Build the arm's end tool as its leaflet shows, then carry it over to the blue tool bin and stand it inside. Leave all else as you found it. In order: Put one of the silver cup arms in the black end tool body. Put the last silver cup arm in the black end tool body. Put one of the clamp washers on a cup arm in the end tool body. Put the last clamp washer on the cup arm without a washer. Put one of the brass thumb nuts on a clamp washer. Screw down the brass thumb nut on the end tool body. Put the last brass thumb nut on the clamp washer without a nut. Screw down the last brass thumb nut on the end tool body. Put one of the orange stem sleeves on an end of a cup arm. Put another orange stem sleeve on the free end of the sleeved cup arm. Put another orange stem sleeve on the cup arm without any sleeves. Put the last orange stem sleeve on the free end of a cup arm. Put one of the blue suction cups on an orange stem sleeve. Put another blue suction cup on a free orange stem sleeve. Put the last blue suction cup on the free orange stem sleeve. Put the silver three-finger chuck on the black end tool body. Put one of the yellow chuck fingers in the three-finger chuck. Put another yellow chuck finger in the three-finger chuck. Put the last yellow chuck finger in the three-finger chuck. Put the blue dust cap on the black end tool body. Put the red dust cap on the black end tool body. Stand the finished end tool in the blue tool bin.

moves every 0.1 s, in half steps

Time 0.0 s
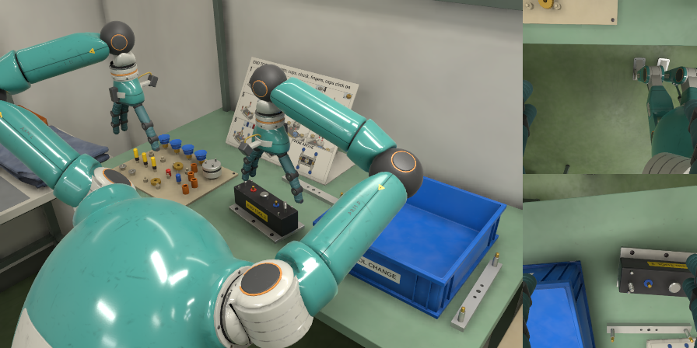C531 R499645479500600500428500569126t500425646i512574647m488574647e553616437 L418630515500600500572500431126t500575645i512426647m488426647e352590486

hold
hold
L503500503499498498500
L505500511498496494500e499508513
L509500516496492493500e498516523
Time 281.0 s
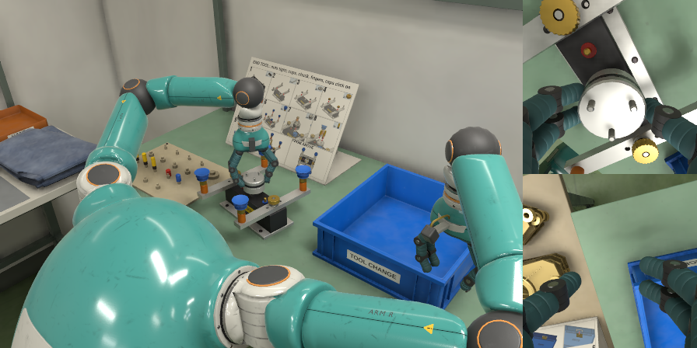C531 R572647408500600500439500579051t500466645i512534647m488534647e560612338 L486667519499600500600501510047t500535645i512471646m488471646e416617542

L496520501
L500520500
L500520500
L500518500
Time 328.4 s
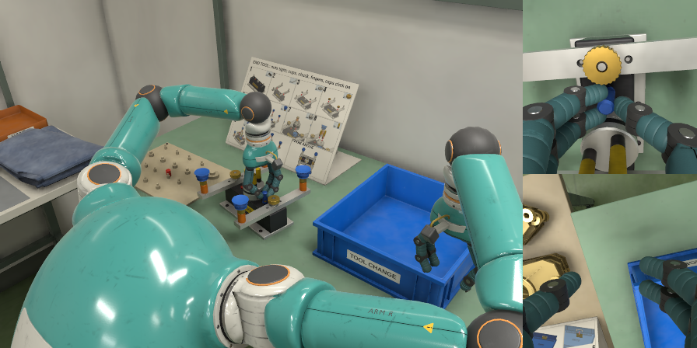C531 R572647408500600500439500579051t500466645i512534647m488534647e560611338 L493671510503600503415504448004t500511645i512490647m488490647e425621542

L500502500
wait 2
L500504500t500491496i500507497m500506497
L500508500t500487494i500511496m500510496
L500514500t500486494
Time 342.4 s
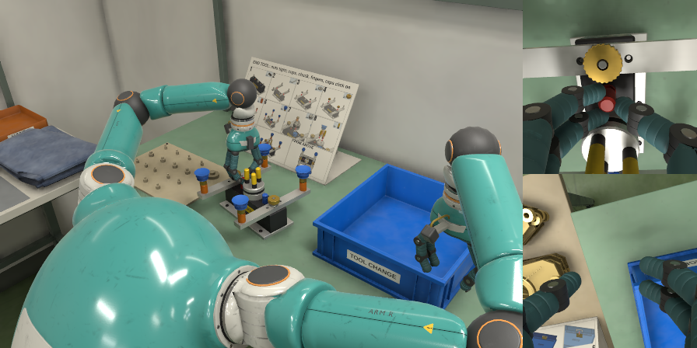C531 R572647408500600500439500579051t500466645i512534647m488534647e560612338 L480670528496600498585504552005t500512645i512488647m488492646e410625544

hold
Lt500495498i500506498m500503498
L500506500t500492497i500509497m500506497
L500512500t500490496i500510496m500507497
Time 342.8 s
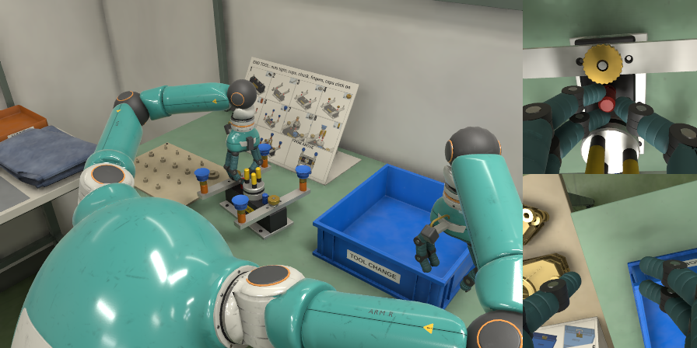C531 R572647408500600500439500579051t500466645i512534647m488534647e560612338 L480671528496600498585504552003t500511645i512488647m488494645e410626544

L500516500t500490495i500511496m500507497
L500520500t500489495
L500522500t500489495i500512495m500507497
L500522500
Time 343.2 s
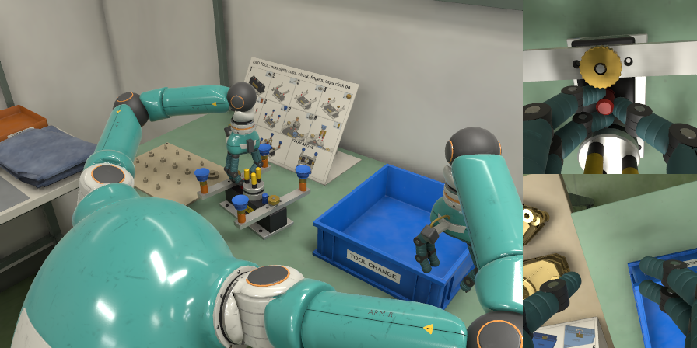C531 R572647408501600500439500579051t500466645i512534647m488534647e560612338 L480673529497600498585504552000t500510644i512488646m488497644e410626544

hold
hold
L499514498
L499516498
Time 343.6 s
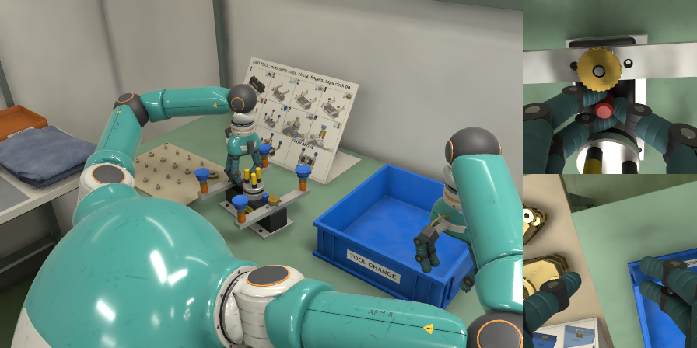C531 R572647408500600500439500579051t500466645i512534647m488534647e560612338 L480674529497600498585504552000t500509643i512489646m488500643e410627544

hold
hold
hold
L500500500500500500500
hold
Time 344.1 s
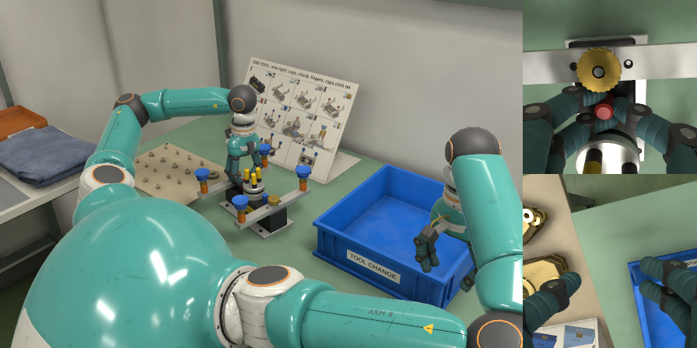C531 R572647408500600500439500579051t500466645i512534647m488534647e560612338 L480674529497600498585504552000t500509644i512489646m488500642e410627544

hold
L500502500
L500500500
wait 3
R487502514500494500500t500494500i500505500m500505500 Lt500493497i500508497m500501500
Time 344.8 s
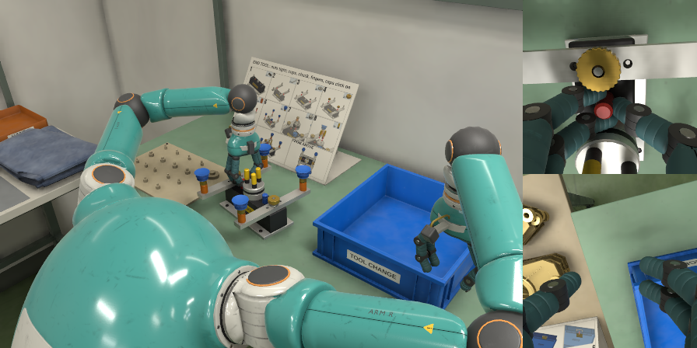C531 R572647408500600500439500579051t500466645i512534647m488534647e560612338 L480674529496600498585504552000t500509644i512489646m488500643e410627544

R475502531502486499500t500491500i500508500m500508500 Lt500498499i500502499
R463502554501478498500 Lt500501500i500499500m500499500
R451504571503470497500 L500500500t500502500i500498500m500497500
R438506585503462497500i500502500m500502500 L498492501498498499500t500503500i500497500m500496500
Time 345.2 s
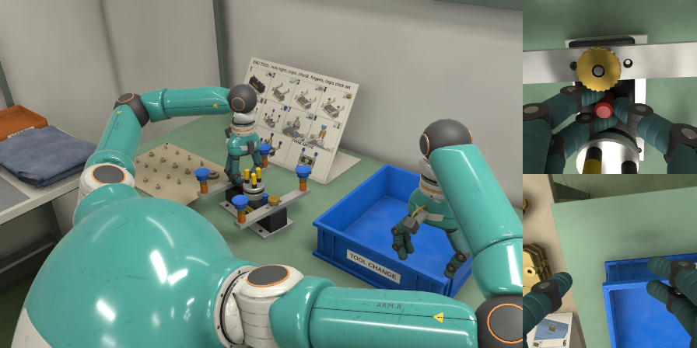C531 R564648419502600501427500568066t500458645i512541647m488541647e566613347 L480674529496600498585504552001t500511644i512487646m488499643e410627544

R430510593503458497500 L496482499495496495500t500503500i500497500m500495501
R426508594505458497500e538510610 L492462502489492489500i500497500
R423506591506458498500e526504611 L489448505484488486500t500501500i500499500m500496501
R422506589506456498500e516502614 L487450506486486485500i500501500
